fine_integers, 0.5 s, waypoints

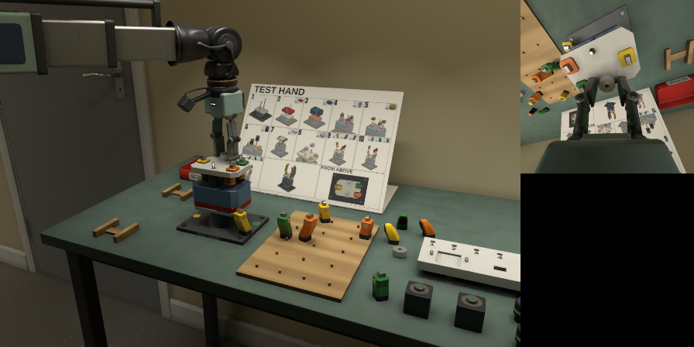R 598 -340 169, 0 0 -100, 32 95 0, 35. Base. Camera -176 -850 456, 82 45 -35, 47 -88 -2
59769,-33952,16902,-5043,-31007,10,3503,0,0,0

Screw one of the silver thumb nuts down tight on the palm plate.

59764,-33897,16706,9870,-29828,12,3506,0,7,3
